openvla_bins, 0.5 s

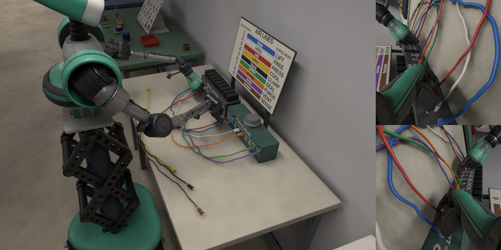R 169 -18 1581, 52 66 54, -32 -44 84, 0, tips 18 36 106, 19 55 108, 6 44 65, -10 42 57, -22 41 52. L 70 -186 1796, 45 48 75, -35 -68 64, 0, tips 17 -37 106, 19 -55 109, 7 -45 64, -10 -43 57, -21 -41 52. Base. Camera 982, 0 -79 -61

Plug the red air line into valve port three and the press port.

139 125 130 128 129 130 0 128 128 128 128 128 128 128 128 128 128 128 128 128 128 128 141 124 132 128 128 129 2 128 128 128 128 128 128 128 128 128 128 128 128 128 128 128 128 128 128
